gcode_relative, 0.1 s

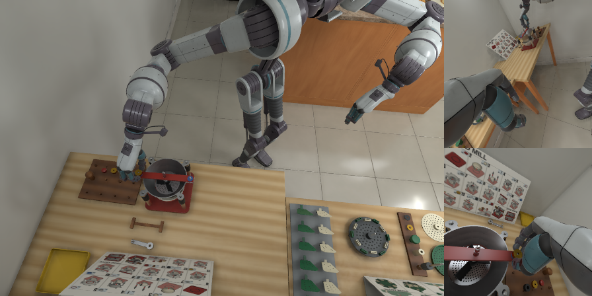R 41 -811 185, 0 1 -100, 35 -93 -1, 17, tips 21 39 152, 33 78 154, 8 76 153. L 414 23 226, -2 -2 -100, 2 100 -2, 23, tips 21 -28 153, 22 -88 154, 9 -54 93. Base. Camera 552 -855 1113, -36 34 -87, 64 77 3

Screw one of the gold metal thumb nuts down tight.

T1 G91 G1 X-0.1 Y0.1 Z0.6 A-0.4 B0.1 C-9.1 S2.1
T2 G91 G1 X0.0 Y0.0 Z0.0 A0.0 B0.0 C0.0 S23.3
